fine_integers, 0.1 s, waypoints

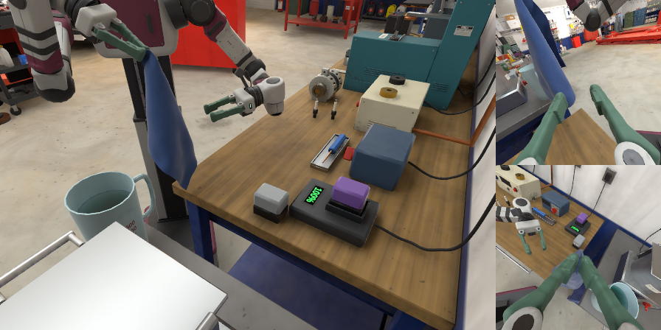R 443 58 1277, 31 75 -58, 93 -37 2, 2. L 349 211 1074, 25 -95 -17, -97 -25 1, 40. Camera 1132 157 1453, -79 16 -59, 20 98 0
44286,5786,127711,-19986,-13736,-10453,172,34869,21105,107371,15361,-11824,12875,3980

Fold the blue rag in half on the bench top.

43699,6945,126311,-19953,-13751,-10423,0,33994,18848,106971,15311,-11139,13685,3980
